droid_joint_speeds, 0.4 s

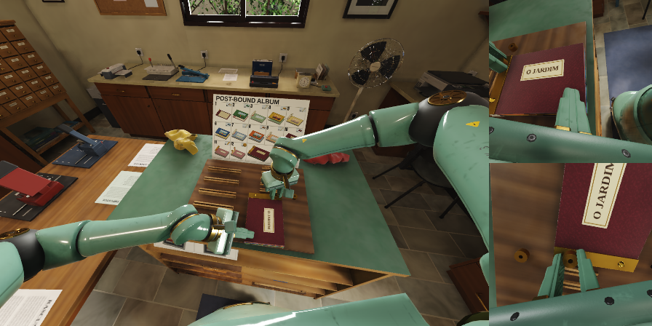R joints 99 30 -125 100 -109 68 -141, 443 -165 59, -1 0 -100, -18 98 0, 20. L joints 55 34 -92 116 -135 39 -50, 315 -47 56, 3 -77 -64, -84 33 -44, 0. Torso joints 409. Base. Head -7 46. Camera 123 -10 572, 69 -8 -72, -12 -99 0

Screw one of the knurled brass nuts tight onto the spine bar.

[-0.12, 0.07, 0.17, 0.00, -0.14, 0.15, 1.59, 0.88, 0.00, 0.00, 0.00, 0.00, 0.00, 0.00, 0.00, 1.00, 0.000, 0.000, 0.000, 0.000, 0.00, 0.00]
